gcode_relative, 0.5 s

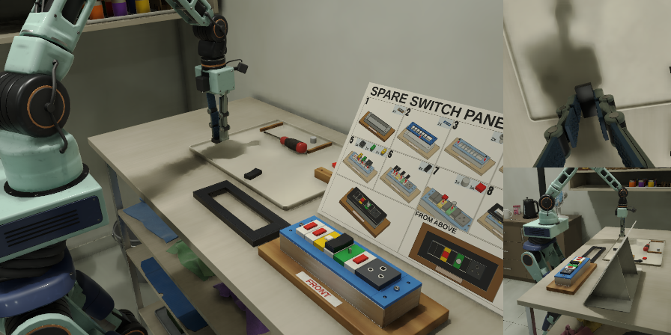R 508 185 80, 1 1 -100, 12 -99 -1, 21. Base. Camera -73 -866 545, 49 76 -44, 82 -56 -6

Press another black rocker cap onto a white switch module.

G91 G1 X-21.9 Y-102.1 Z46.7 A-0.4 B0.0 C-1.3 S12.8
